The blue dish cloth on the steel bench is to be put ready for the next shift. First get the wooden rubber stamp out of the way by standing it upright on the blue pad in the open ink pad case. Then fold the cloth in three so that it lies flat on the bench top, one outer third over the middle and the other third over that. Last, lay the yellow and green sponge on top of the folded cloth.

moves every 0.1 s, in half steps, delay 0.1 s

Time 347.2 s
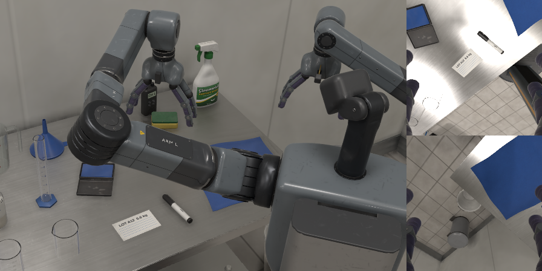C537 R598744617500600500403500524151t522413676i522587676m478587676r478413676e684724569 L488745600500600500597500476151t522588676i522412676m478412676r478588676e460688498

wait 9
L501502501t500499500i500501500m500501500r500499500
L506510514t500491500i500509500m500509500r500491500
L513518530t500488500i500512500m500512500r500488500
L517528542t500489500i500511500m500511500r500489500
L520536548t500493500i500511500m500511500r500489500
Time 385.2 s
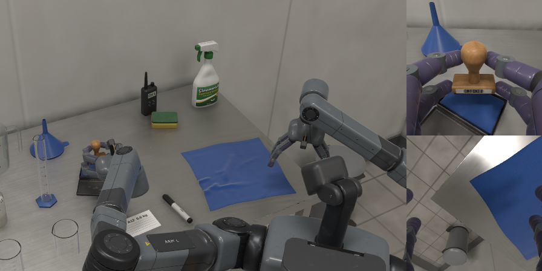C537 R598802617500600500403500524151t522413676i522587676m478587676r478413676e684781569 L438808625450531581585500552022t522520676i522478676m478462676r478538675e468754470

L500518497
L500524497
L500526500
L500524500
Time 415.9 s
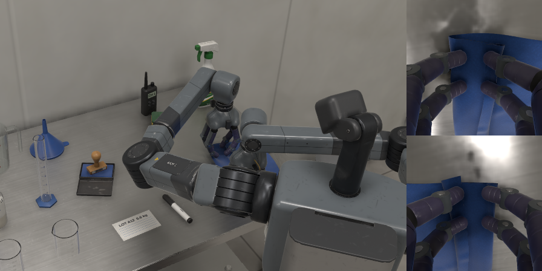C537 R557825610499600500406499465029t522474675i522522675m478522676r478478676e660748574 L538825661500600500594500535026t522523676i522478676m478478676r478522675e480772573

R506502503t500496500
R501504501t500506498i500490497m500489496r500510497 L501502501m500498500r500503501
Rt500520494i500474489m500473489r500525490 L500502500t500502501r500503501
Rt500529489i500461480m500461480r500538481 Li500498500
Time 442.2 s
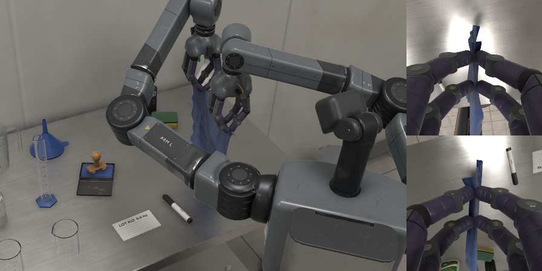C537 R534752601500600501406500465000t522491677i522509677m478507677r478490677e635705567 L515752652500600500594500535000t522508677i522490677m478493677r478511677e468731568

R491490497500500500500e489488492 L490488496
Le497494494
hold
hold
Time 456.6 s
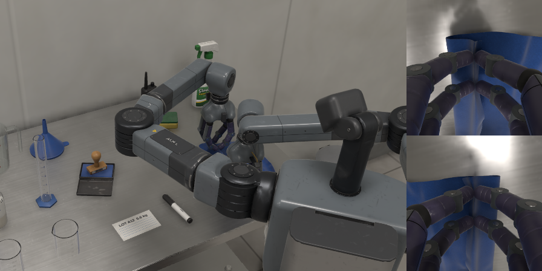C537 R554817608500600501407500464000t522491677i522509677m478507677r478490677e656733575 L534818659500600500593500536000t522508677i522490677m478493677r478511677e472744574

R524518510 L523516508
R521518510 L520518508
R517516506 L517516506
R513514504 L510512504
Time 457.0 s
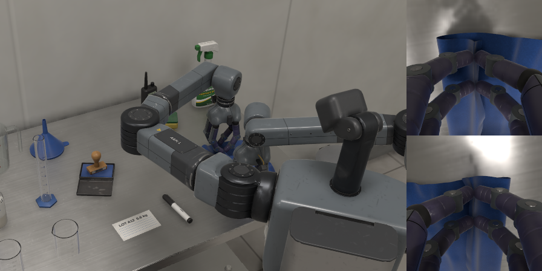C537 R559821610500600500407500464000t522491677i522509677m478507677r478490677e660734575 L539822661500600499593500536000t522508677i522490677m478493677r478511677e476746577

R510510501 L507508504
R506508500 L504506501500498500500
R503504500500498500500 L503504500
hold
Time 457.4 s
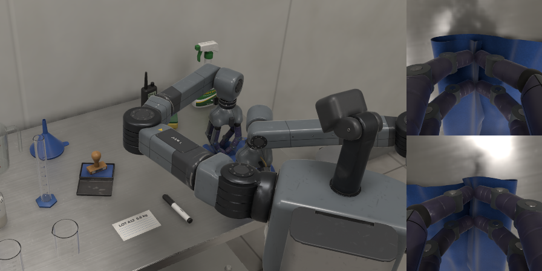C537 R560823611500600500407500464000t522491677i522509677m478507677r478490677e661735575 L540824662500600499593500537000t522508677i522490677m478493677r478511677e476746578

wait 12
Rt500508496i500489495m500489495r500512495 Lt500492496i500512495m500510495r500489495
R503502500t500495498i500503497m500503497r500498497 L503500500t500505498i500498498m500496498r500502498
R509502503500502500500t500481499i500518499m500519499r500483499 L507500501t500519499i500483499m500481499r500516499
R513498504t500477500i500523500m500524499r500478499 L513498504t500523500i500477500m500476500r500522500
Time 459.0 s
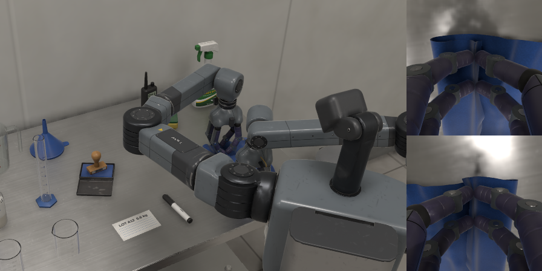C537 R561823611500600500407500464002t522488676i522510675m478509676r478489676e661735575 L540824662500600500593500537002t522511676i522490675m478491675r478512675e477746578

R514494506 L514494506501502501500m500480501
R517490508 L517488506
R524486510e517486497 L524482507r500503500
R530480510 L531476511
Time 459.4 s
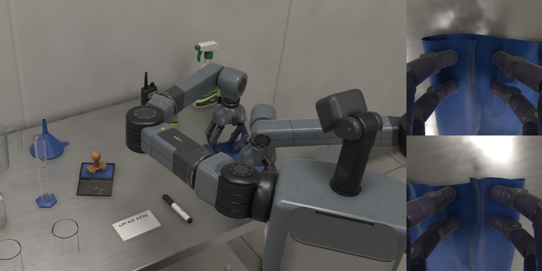C537 R564822613500600501407500464045t522467676i522532676m478532676r478468676e665734574 L544822663500600500593500536045t522532676i522468676m478468676r478532676e479746580

R535478512 L538476515
R543478517 L545478517
R551486519 L550484518500502500500
R554492519499502499500 L552490518
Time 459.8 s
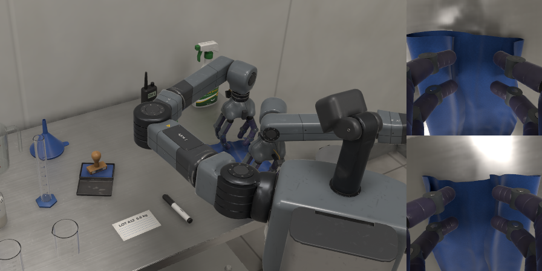C537 R573817616499600501407500464046t522467676i522532676m478532676r478468676e672732573 L553817666500600500593500536046t522533676i522467676m478467676r478533676e486746586

R552496518 L548498517
R545498517e530494490 L541502512
R533502512 L531502508e523498514
R518502507500500500500 L520500505
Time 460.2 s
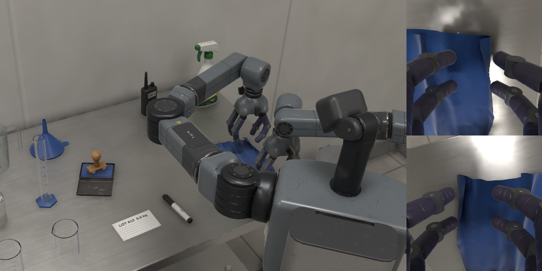C537 R584817620500600500406500465046t522467676i522532676m478532676r478468676e679731570 L563817670500600500594501535046t522533676i522468676m478467676r478533676e493746591

R509502503 L509500503
R503502500
hold
hold
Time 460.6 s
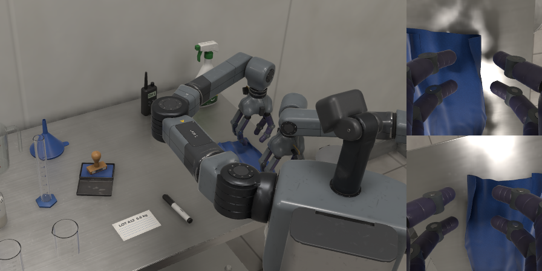C537 R585817620500600500406500465046t522467676i522532676m478532676r478468676e680731570 L565817670500600500594500535046t522533676i522467676m478467676r478533676e494746591

hold
hold
R489500494 L490500496
R476502490 L480502492
R463502486 L469504486
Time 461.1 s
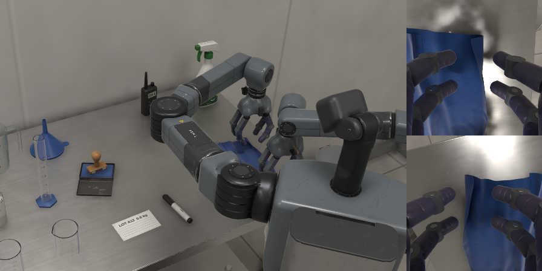C537 R583817619500600500406500465046t522467676i522532676m478532676r478468676e678731571 L562817670500600500594500535046t522533676i522468676m478467676r478533676e492746590

R457504483 L460506483
R456506482 L457508483
R459508482 L460510486
R466512483 L469510489
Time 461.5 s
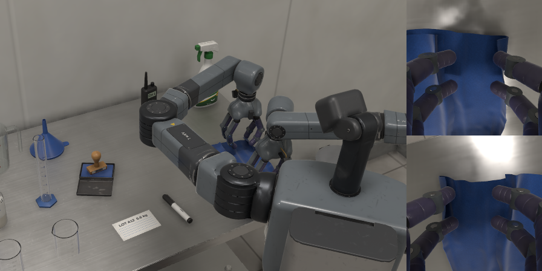C537 R573818616500600500406500465046t522467676i522532676m478532676r478468676e671732573 L553819666500600500594500535046t522533676i522467676m478467676r478533676e485746585

R473516488 L479512493
R486518494 L490516496
R496518499 L496518499
R501516501e500500500 L501514501
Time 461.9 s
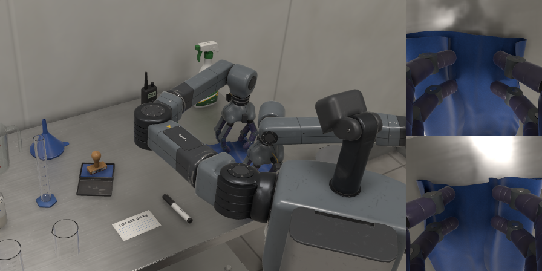C537 R569822614500600500406500465046t522467676i522532676m478532676r478468676e668735574 L550822665500600500594500535046t522533676i522467676m478467676r478533676e483747584

R503512500 L504512501
R503508500 L506508500
R503508500 L503506500
L501502501
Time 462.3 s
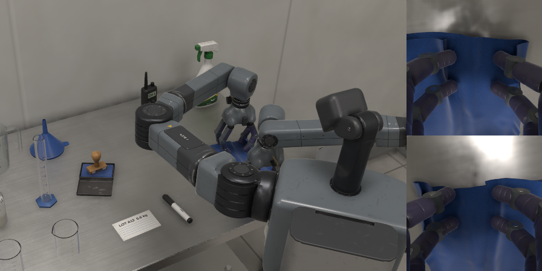C537 R570825614500600500406500465046t522467676i522532676m478532676r478468676e668735574 L551824665500600500594500535046t522533676i522467676m478468676r478533676e484747584

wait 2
L501500499
R500500500
R500502500 L500502500
R500504500 L500504500
R500504500 L500504500
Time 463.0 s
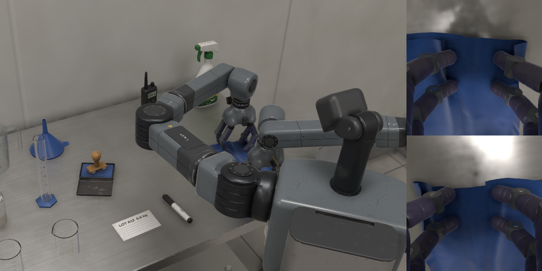C537 R570825614500600500406500465046t522467676i522532676m478532676r478468676e668735574 L551825666500600500594500535046t522533676i522467676m478468676r478533676e484747584

L500504500
R501504499i500501500 L500504500
L500504500
hold
R500502500
Rm500501501
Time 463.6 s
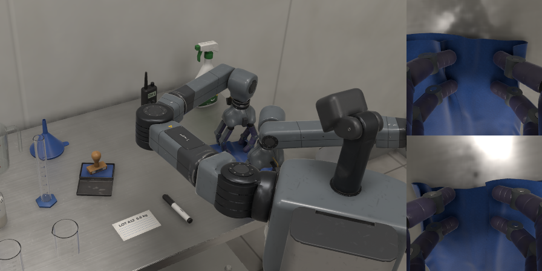C537 R570825614499600500406500465046t522467676i522532676m478532676r478468676e668735574 L551825666499600500594500535046t522533676i522468676m478468676r478533676e484748584

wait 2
Ri500502501 L500504500
hold
R500496500 L500496500
R500488500 L500488500i500499500m500499499
R501480501 L504480501
R507474501i500499500 L509476503
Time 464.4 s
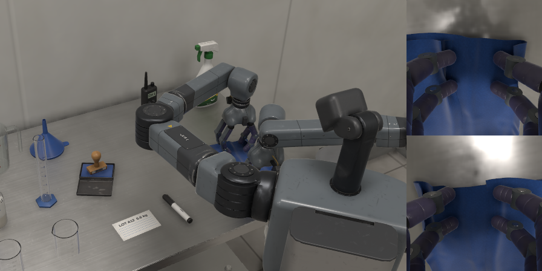C537 R570823615500600500406500465047t522467676i522534676m478533676r478468676e668734574 L551823666500600500594500535046t522533676i522467676m478467675r478533676e484747584

R518476507 L517476506i500501500m500500501
R530480512m500500499 L527480510i500501500
R540486517 L537488514499502499500
R548492519 L543494514m500501500
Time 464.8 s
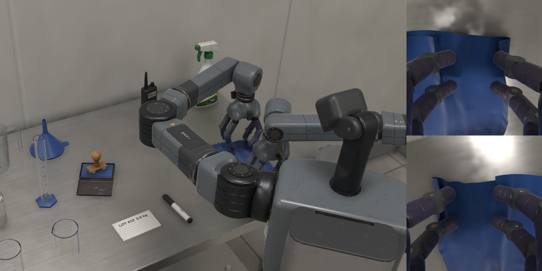C537 R576818617500600500406500465046t522467676i522533676m478533676r478468676e673732572 L557819668500600500594500534046t522533676i522467676m478467676r478533676e488746587

R547500521 L540498511
R541504518 L535502510
R530506512 L526506508
R520508508 L517508506
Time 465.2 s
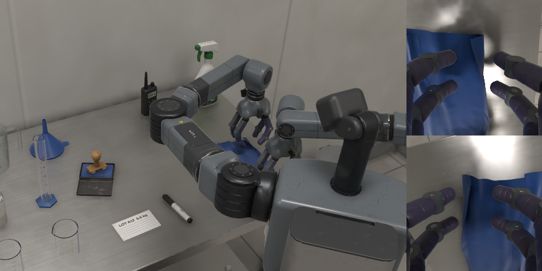C537 R584819621499600500406500465046t522467676i522533676m478533676r478468676e678733571 L564819670500600499594500534046t522533676i522468676m478467676r478533676e493747590

R510506504
hold
hold
hold
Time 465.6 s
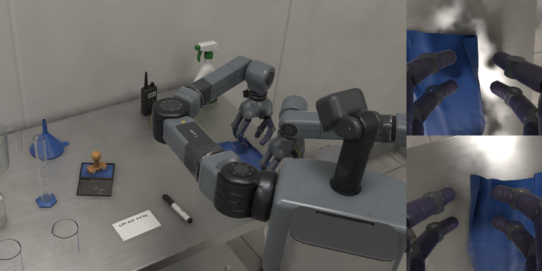C537 R586820621500600500406500465046t522467676i522533676m478533676r478468676e680733570 L566820670500600499594500534046t522533676i522468676m478467676r478533676e495747591

hold
R503508500 L501508501
R507516501 L503514503
R507518501 L503516503501498501500
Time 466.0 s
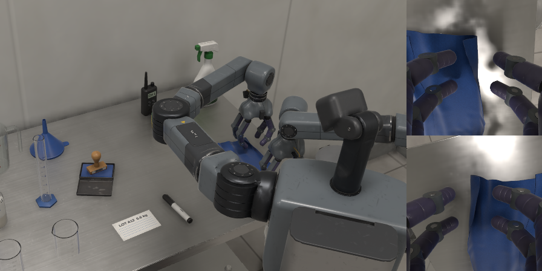C537 R587821621500600500406500465046t522467676i522533676m478533676r478468676e680734570 L566822671500600499594500534046t522533676i522468676m478467676r478533676e496748592

R504516501 L504514501
R503512500 L503512500
R503508500501500499500e496496501 L500508500
R500504500 L500504500
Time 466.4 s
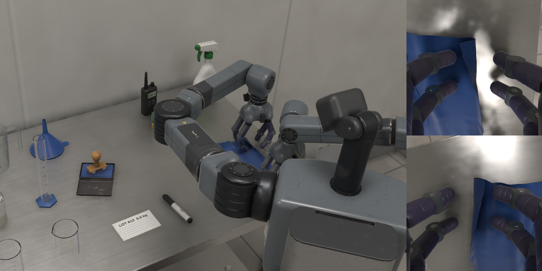C537 R588824622500600500406500465046t522467676i522533676m478533676r478468676e680735570 L566825671500600500594500535046t522533676i522468676m478467676r478533676e496749592

hold
hold
hold
Rt500506499i500494499m500496500r500504500 Lt500494500i500505500m500506500r500495500
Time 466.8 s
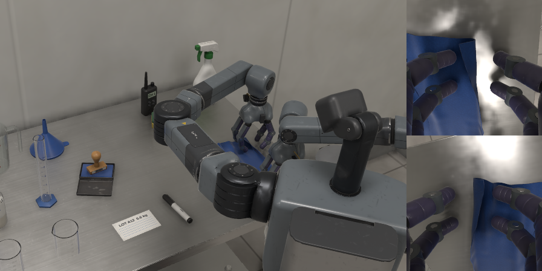C537 R588824622500600501406501465046t522467676i522533676m478533676r478468676e680735570 L566825671500600500594500535046t522533676i522468676m478467676r478533676e496749592

hold
Rt500505500i500494500m500496500r500504500 Lt500494500i500505500m500506500r500495500
Rt500504500i500496500m500496500r500504500 Lt500494500i500505500m500506500r500495500
Rt500504500i500496500m500496500r500504500 Lt500494500i500505500m500506500r500495500
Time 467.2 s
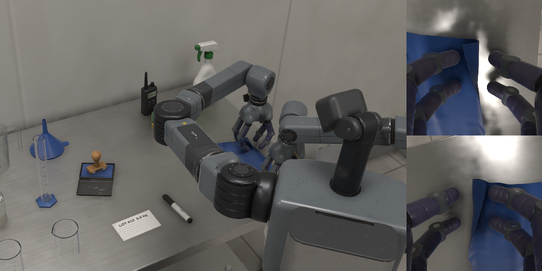C537 R588825622500600501406501465033t522474676i522526676m478528675r478472676e680735570 L566825671500600500594500535032t522525676i522473676m478475676r478527676e496749592

Rt500504500i500495500m500496500r500504500 Lt500494500i500505500m500506500r500495500
Rt500504500i500495500m500496500r500504500 Lt500494500i500505500m500506500r500495500
Rt500504500i500495500m500496500r500504500 Lt500494500i500505500m500506500r500495500
Rt500504500i500495500m500496500r500504500 Lt500494500i500505500m500506500r500495500
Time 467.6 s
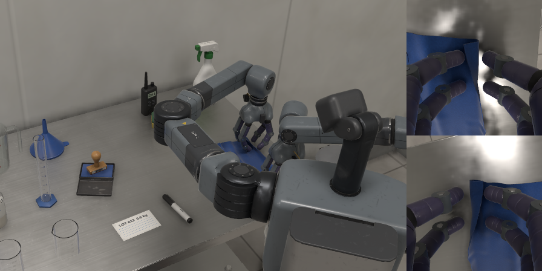C537 R588825622500600501406501465022t522479676i522521676m478523675r478477676e680735570 L566825671500600500594500535017t522517676i522480676m478482676r478520676e496749592

Rt500504500i500495500m500496500r500504500 Lt500494500i500505500m500506500r500495500
Rt500504500i500495500m500496500r500504500 Lt500494500i500505500m500506500r500495500
Rt500504500i500495500m500496500r500504500 Lt500494500i500505500m500506500r500495500
Rt500504500i500495500m500496500r500504500 Lt500494500i500505500m500506500r500495500
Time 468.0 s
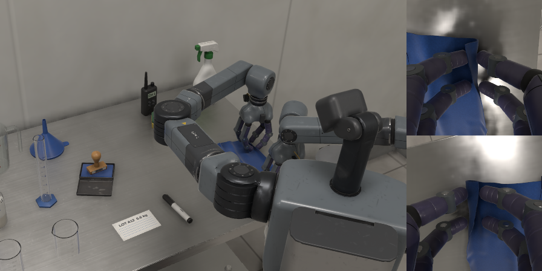C537 R588825622500600501406501465011t522485676i522515676m478518675r478482676e680735570 L566825671500600500594500535004t522509676i522486676m478489676r478515676e496749592

Rt500504500i500495500m500496500r500504500 Lt500494500i500505500m500506500r500495500
Rt500504500i500495500m500496500r500504500 Lt500495500i500506500m500506500r500495500
Rt500504500i500495500m500496500r500504500 Lt500495499i500507499m500506499r500495500
Rt500504500i500495499m500496500r500504500 Lt500496498i500503498r500493499
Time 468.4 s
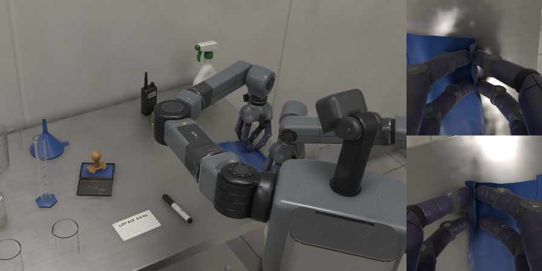C537 R588824622500600501406501465002t522489676i522510676m478514676r478486676e680735570 L566825671500600500594500535000t522506678i522487678m478493677r478512677e496749592

Rt500504500i500494499m500496500r500504500 Li500503498r500492499
Rt500505500m500496500r500504500 Lt500493497i500508497m500508496r500493497
Rt500503499i500496499m500496500r500504500 Lt500490496i500514496m500513494r500489495
Rt500501499i500498499m500496500r500505500 Lt500488495i500517494m500517492r500486493
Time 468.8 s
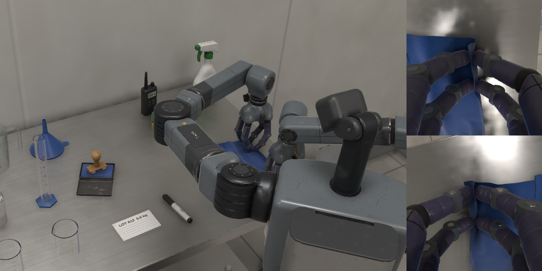C537 R588824622500600501406501465000t522490677i522510677m478510676r478491676e680735570 L566825671500600500594500535000t522506678i522487677m478492678r478511677e496749592

Rm500495500r500505500
Rm500494499r500506499
Rm500492499r500507499 Lm500516493r500486494
Rt500504498i500494497m500494497r500506497
Rt500507497i500489496m500489495r500511495
Rt500510496i500485494m500485493r500516493
hold
Ri500486494r500515493
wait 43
R500494500 L500494500
R499488499500498500500 L499488499
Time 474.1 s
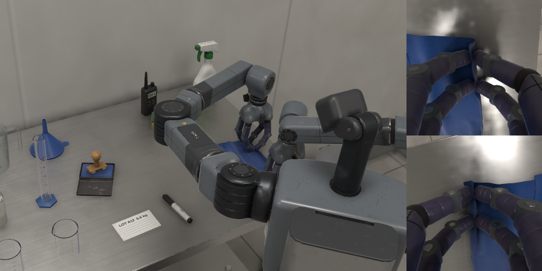C537 R588824622500600501406501465000t522490677i522509677m478510677r478491677e680734570 L566825671500600500594500535000t522506678i522487677m478492678r478511677e496749592

R494482497 L494480497500498500500
R489478494 L490476496
R483472492 L486472494
R477470492499498501500 L480470492
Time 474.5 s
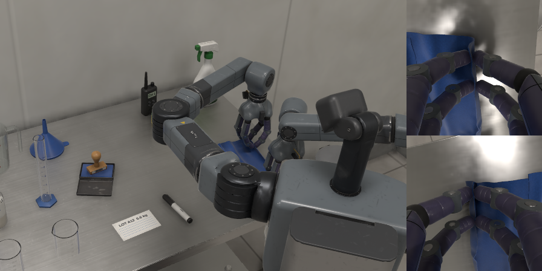C537 R586820621500600501407501464000t522490677i522509677m478510677r478491677e679733571 L565820671500600500593500536000t522506678i522487677m478492678r478511677e494747591

R474470492 L473470490500498500500
R472472489 L470472488
R463476486e475486506 L466476486
R459482485500498500500 L462480485
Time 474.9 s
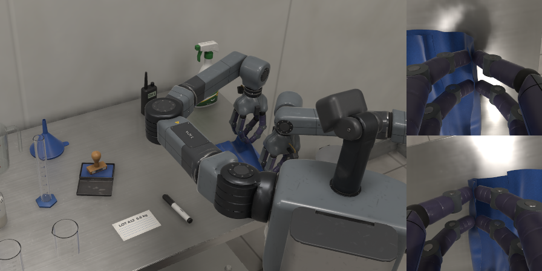C537 R580814619500600500407500464000t522490677i522509677m478510677r478491677e675730572 L559814668500600501593500537000t522506678i522487677m478492678r478511677e488745587

R457486483 L459486485497498500500
R456490482 L457492483
R453498482 L456500482
R452504481 L455506483
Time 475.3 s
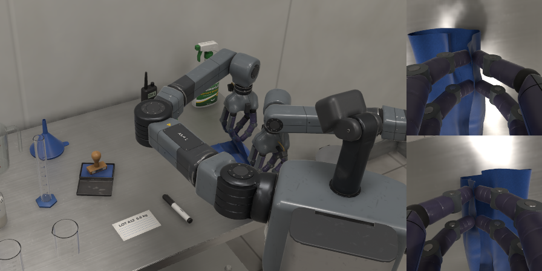C537 R570811615500600500407500463000t522490677i522509677m478510677r478491677e668730573 L549811665500600500593500537000t522506678i522487677m478492678r478511677e481744582

R453510482e463502506 L456512485
R456516482 L457516483
R462520485 L462518485500502500500
R466522486 L465520488
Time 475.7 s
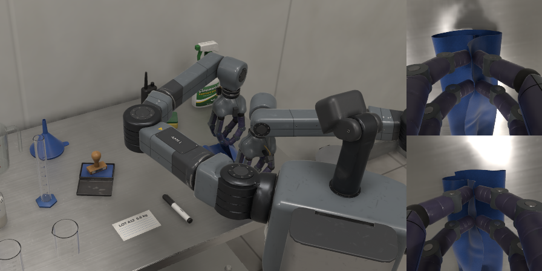C537 R559814611500600500407500463000t522490677i522509677m478510677r478491677e659732575 L539814661500600500593500537000t522506678i522487677m478492678r478511677e475745576

R470522488 L470522488
R476522490500502500500 L474522489
R482520493 L479520493
R484518493 L486518494
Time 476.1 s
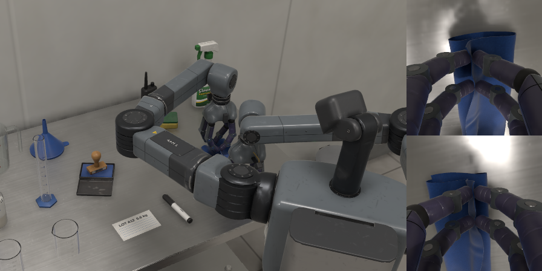C537 R553819609500600500407500464000t522490677i522509677m478510677r478491677e654734575 L533819659500600500593500537000t522506678i522487677m478492678r478511677e471746572

R490516496 L491514497500502500500
R494512497501502501500 L496510499
hold
hold
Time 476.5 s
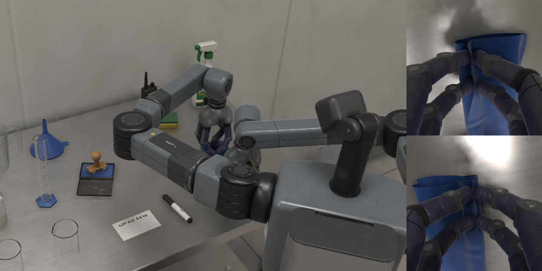C537 R551822608500600500407500464000t522490677i522509677m478510677r478491677e653736575 L531822658500600500593500536000t522506678i522487677m478492678r478511677e470746571

hold
R500500500
L500500500
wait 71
R504500501
R507500501 L500502500
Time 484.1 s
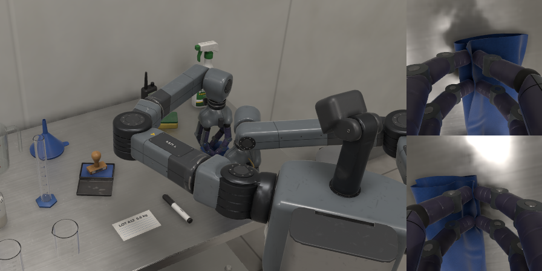C537 R551822608500600500407500464000t522490677i522509677m478510677r478491677e653736575 L531822658500600500593500536000t522506678i522487677m478492678r478511677e470746571

R507500501
R507500501e503494500 L503500500
hold
hold
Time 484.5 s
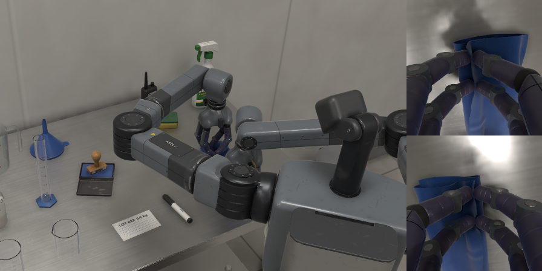C537 R552822608500600500407500464000t522490677i522509677m478510677r478491677e654735575 L531822658500600500593500536000t522506678i522487677m478492678r478511677e471746572

hold
Rt500509496m500486493 Lt500489495i500515494m500515493r500487494
Rt500502498i500495496m500494496r500506496 Lt500498497i500507496m500506496r500495496
Rt500488499i500511498m500510498r500489498 Lt500514498i500492498m500489498r500510498
Rt500479500i500522499m500521499r500478499 Lt500525499i500482499m500477499r500519499
Rt500480500i500523501m500523500r500477500 Lt500523500i500480500m500475500r500521500
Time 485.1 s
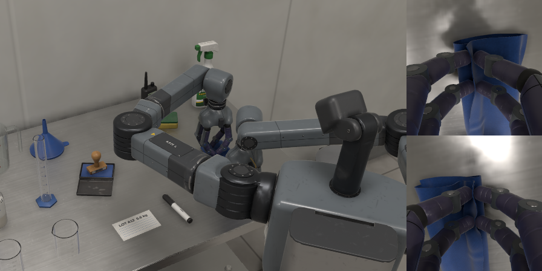C537 R552822608500600500407500464010t522483676i522513675m478513675r478487675e654735575 L531822658500600500593500536009t522514676i522485675m478488675r478515675e471746572

Rt500489500m500514500 Lm500484500r500513501
Ri500506500r500494500 Li500495500
Rm500501500
L499500499
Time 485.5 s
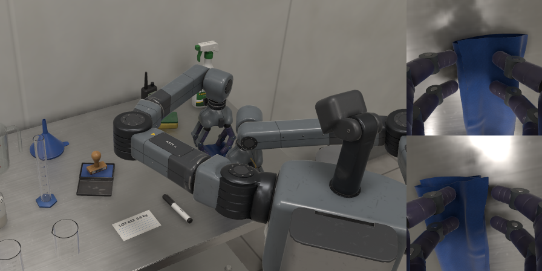C537 R552822608500600500407500464045t522468676i522532676m478532675r478468676e654735575 L531822658500600500593500536044t522532676i522468676m478468676r478532676e471746572

R496500499 L496500499
R491498497 L493498496
R489496494 L491496494
R490492493 L490494496
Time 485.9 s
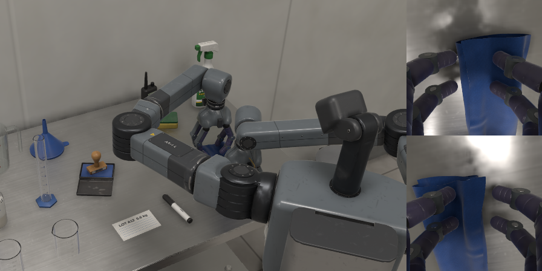C537 R551822608500600500407500464045t522468676i522532676m478532675r478468676e652735575 L530822657500600500593500536044t522532676i522468676m478468676r478532676e470746570

R493484496 L493484496
R496476499 L496474499e496486496
R499466499 L499464499
R500462500 L499462499
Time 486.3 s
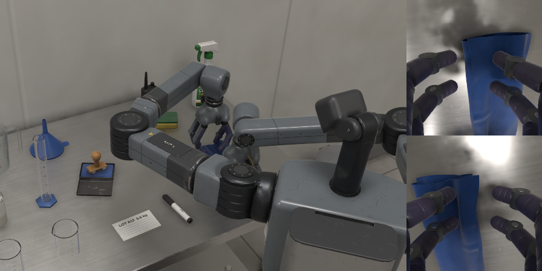C537 R549817607500600500407500464045t522468676i522532676m478532675r478468676e652733575 L528817657500600500593500536044t522532676i522468676m478468676r478532676e469744569

R501474499 L500476500
hold
hold
L500500500
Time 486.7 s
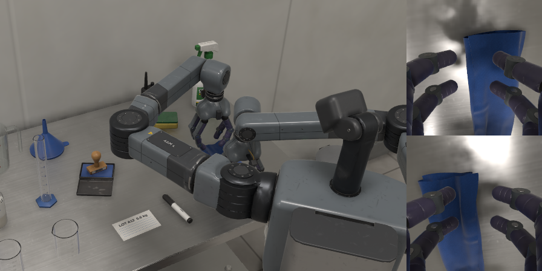C537 R550813607500600500407500464045t522468676i522532676m478532675r478468676e652732575 L528814657500600500593500536044t522532676i522468676m478468676r478532676e469743569

R501498499 L499498499t500504500i500496500m500496500r500504500
R508484497500502500500 L489494503501502501500t500513500i500487500m500488500r500513500
R517468497500504500500 L476490510501504501500t500520500i500480500m500480500r500520500
R525458494499506501500 L468486516503504500500t500524500i500475500m500475500r500525500
